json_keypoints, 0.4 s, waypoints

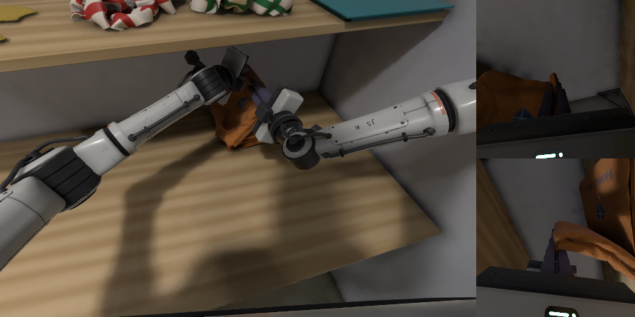R 643 -73 982, 96 26 -6, -17 43 -89, 6. L 752 -55 970, 87 -36 -34, 17 -43 89, 7. Base. Head -3 52. Camera 145 -4 1294, 62 -3 -78, -5 -100 0
{"right": {"points": [527.3, -104.1, 988.3, 645.3, -78.8, 993.2, 640.9, -67.6, 970.0]}, "left": {"points": [647.9, -11.6, 1010.5, 754.3, -61.1, 982.2, 749.8, -49.5, 957.9]}, "base": [0.0, 0.0, 0.000], "head": [-0.052, 0.901]}

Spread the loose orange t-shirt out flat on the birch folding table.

{"right": {"points": [531.9, -123.1, 976.1, 650.1, -99.3, 980.9, 645.5, -86.2, 958.8]}, "left": {"points": [653.8, -33.6, 1003.6, 759.7, -79.9, 968.5, 754.9, -66.7, 946.6]}, "base": [-0.6, 0.0, 0.000], "head": [-0.045, 0.903]}
